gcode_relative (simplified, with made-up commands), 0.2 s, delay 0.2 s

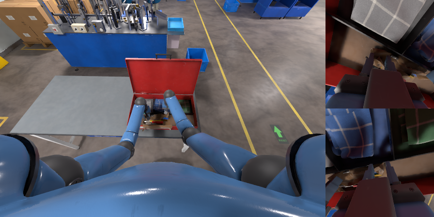R 572 -46 864, 0 -1 -100, -6 -100 1, 36. L 539 139 842, 6 -5 -100, 31 -95 7, 34. Base. Head 0 58. Camera 99 0 1671, 53 0 -85, 0 -100 0

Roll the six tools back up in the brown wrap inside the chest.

T1 G91 G1 X-0.2 Y0.0 Z-2.3
T2 G91 G1 X0.0 Y0.0 Z-3.1 A0.0 B-0.3 C0.0 S31.6
